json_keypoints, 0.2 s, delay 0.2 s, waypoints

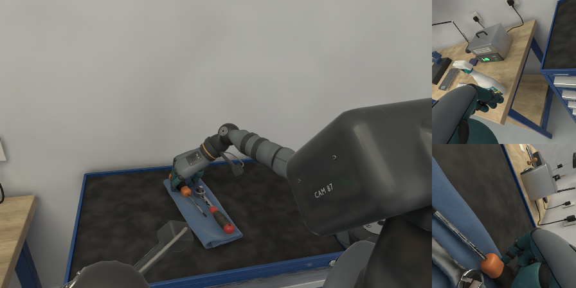R 591 -391 988, 36 -14 -92, 45 89 4, 26, tips 15 19 124, 15 75 125, 6 44 74, -10 40 66, -21 39 60. L 339 152 1194, 0 0 -100, -100 0 0, 96, tips 15 12 123, 21 -106 124, 4 -106 125, -13 -107 122, -28 -104 102. Camera 107 248 1601, 44 -75 -50, -85 -53 4
{"right": {"points": [546.9, -374.3, 1098.8, 580.5, -411.4, 987.4, 600.8, -370.6, 989.3], "thumb": [14.8, 18.6, 124.3], "index": [15.1, 74.6, 125.1], "middle": [6.2, 43.7, 74.3], "ring": [-10.1, 40.3, 66.1], "little": [-21.5, 39.0, 59.7]}, "left": {"points": [339.5, 151.4, 1314.0, 281.3, 151.7, 1194.1, 397.3, 151.8, 1193.8], "thumb": [15.0, 12.0, 123.1], "index": [21.1, -105.6, 124.2], "middle": [4.0, -106.2, 125.3], "ring": [-12.5, -106.9, 121.5], "little": [-28.1, -104.4, 102.2]}}

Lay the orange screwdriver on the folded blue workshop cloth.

{"right": {"points": [541.8, -369.1, 1154.3, 578.3, -400.3, 1043.2, 592.8, -371.4, 1044.5], "thumb": [15.4, 25.3, 123.2], "index": [15.7, 69.0, 123.9], "middle": [6.1, 43.6, 74.0], "ring": [-10.1, 40.4, 65.7], "little": [-21.2, 39.3, 58.2]}, "left": {"points": [339.1, 151.7, 1314.0, 280.9, 151.8, 1194.1, 396.9, 151.9, 1194.0]}}
